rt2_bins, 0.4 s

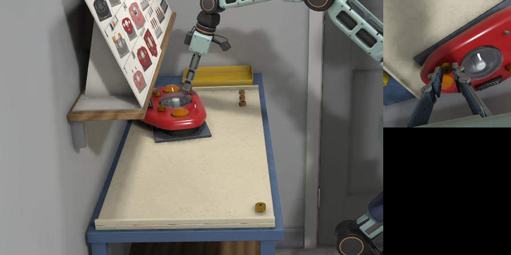R 687 -249 111, 34 -3 -94, 8 100 0, 24. Base. Camera 524 1719 809, 7 -91 -40, -100 -6 -5

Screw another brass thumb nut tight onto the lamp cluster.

0 128 128 125 128 128 90 230 128 128 128
